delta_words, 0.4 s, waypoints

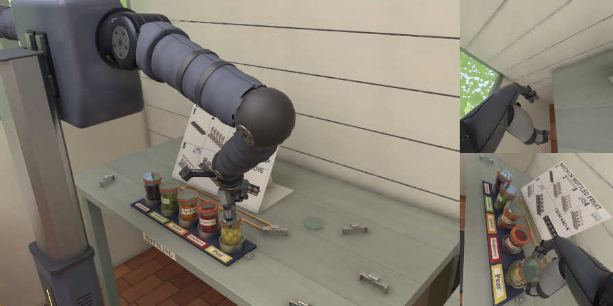R -34 595 966, 3 100 0, 2 0 100, 55, tips 15 7 124, 24 77 125, 7 77 126, -10 43 56, -22 42 51. L -441 380 1561, 0 100 0, -37 0 -93, 69, tips 16 -5 125, 23 -88 125, 7 -89 126, -10 -40 66, -21 -39 60. Base. Camera 700, -2 40 92, 100 6 0

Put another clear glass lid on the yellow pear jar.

R right 0 open 15t500493500i500512500m501511500r500498504l500498504 L right 0 open 1t500500500i500500500m500500500r500500500l500499500 B500500500
